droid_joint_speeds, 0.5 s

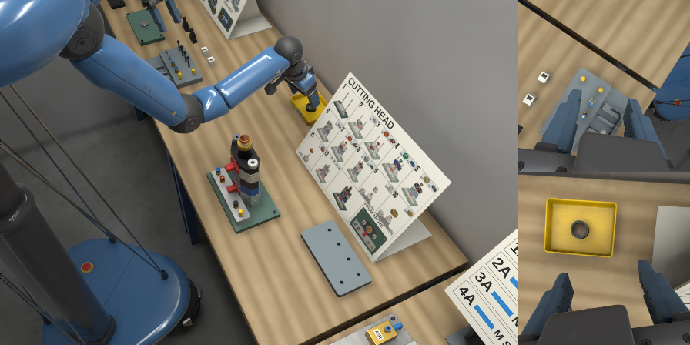R joints 37 24 83 2 -85 -6, 549 -554 138, 32 -19 -93, -51 -86 0, 75. L joints -20 49 55 26 -103 -86, 623 -83 235, -16 -39 -91, -93 38 0, 50. Torso joints 794. Base. Camera -486 -769 1105, 58 20 -79, 33 -94 0

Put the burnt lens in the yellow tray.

done
